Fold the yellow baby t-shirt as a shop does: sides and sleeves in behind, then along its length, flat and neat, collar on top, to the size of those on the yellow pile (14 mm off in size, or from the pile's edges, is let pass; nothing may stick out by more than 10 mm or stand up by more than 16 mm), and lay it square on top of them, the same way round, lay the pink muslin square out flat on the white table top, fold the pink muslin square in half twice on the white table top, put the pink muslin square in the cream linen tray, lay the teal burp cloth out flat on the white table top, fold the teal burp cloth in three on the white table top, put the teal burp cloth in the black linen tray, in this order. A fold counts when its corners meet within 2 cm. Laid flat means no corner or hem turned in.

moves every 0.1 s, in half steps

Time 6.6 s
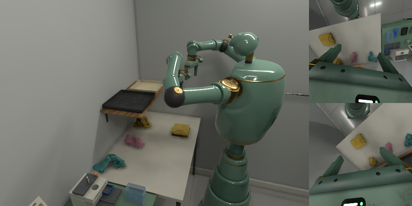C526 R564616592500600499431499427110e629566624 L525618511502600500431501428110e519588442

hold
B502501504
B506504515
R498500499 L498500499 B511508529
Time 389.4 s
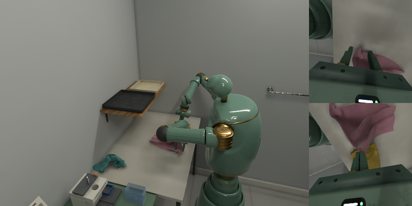C526 R547711587482598505412482543002e594635642 L540741540494600501406494532045e508661480

L501520503
L501520503
L502522504
L502522504500498500500
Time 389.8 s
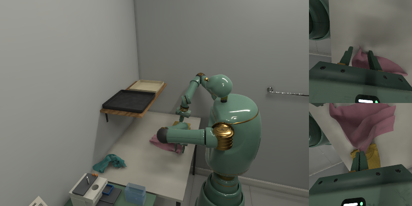C526 R547711587482598505412482543002e594635642 L540746541494600500406494532045e509664481

L500522504
L500520504
L501518503
L499516502500500500495
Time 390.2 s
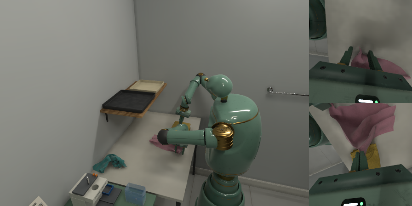C526 R547711587482598505412482543002e594635642 L540750542494600500405494531045e510668482

L500514500
L500512500
L499510502
L499508502
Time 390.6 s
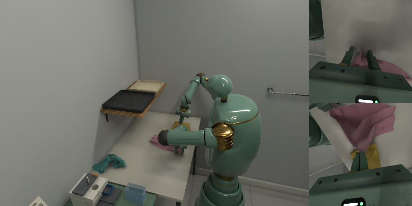C526 R547711587482598505412482543002e594635642 L539753542494600500405494531040e510670482

L500504500
hold
hold
L500500500502500501493
L502498501502500501486
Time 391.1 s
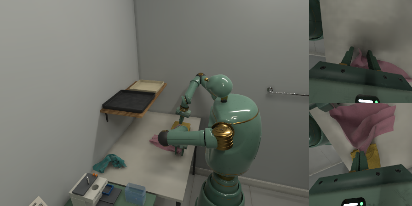C526 R547711587482598505412482543002e594635642 L539753542494600501405494531035e511670482

L502498501
L502498501500500500494
L499500502
L499498502500500500493
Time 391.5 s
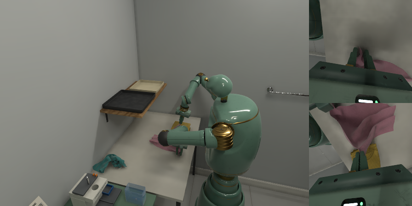C526 R547711587482598505412482543002e594635642 L539753542494600501405494531020e511670482

hold
L502498501500502500493
L502500501500502500493
L499500502500500500506
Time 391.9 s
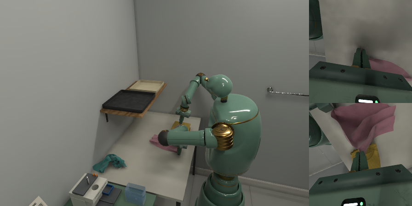C526 R547711587482598505412482543002e594635642 L539753543494600501406494532002e511670482

hold
hold
L503498499500500500495
hold
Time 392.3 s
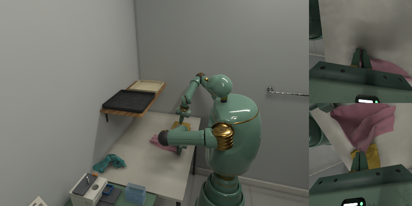C526 R547711587482598505412482543002e594635642 L539753543494600501405494532002e511670482

L500500500
hold
hold
hold
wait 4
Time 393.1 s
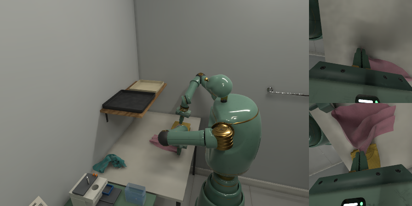C526 R547711587482598505412482543002e594635642 L539753543494600501405494532002e511670482

R498496496 L495488492501500503500
R495492492500498500500 L490476486
R495488490 L489466481498500503500
R495488490 L487462480
